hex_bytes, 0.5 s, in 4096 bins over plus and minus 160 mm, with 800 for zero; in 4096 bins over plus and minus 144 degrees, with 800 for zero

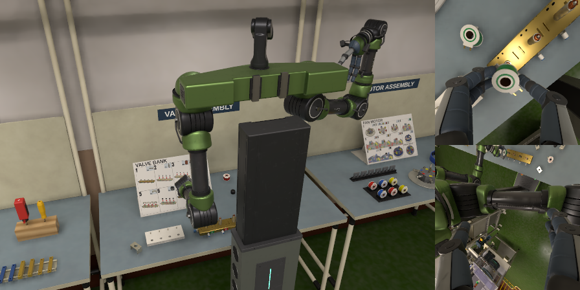R 526 446 1445, -42 85 -32, 63 53 57, 126, tips 0 -75 146, 12 74 147, -12 74 147. L -74 1196 1413, 11 97 21, 86 1 -52, 35, tips 0 25 145, 12 -27 146, -12 -27 147. Base. Camera 2111, 0 48 88, 100 0 0

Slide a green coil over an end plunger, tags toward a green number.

8008008008008008000008008008008008008008008008008648178808097FB80DD78800800800800800800800800800800800800
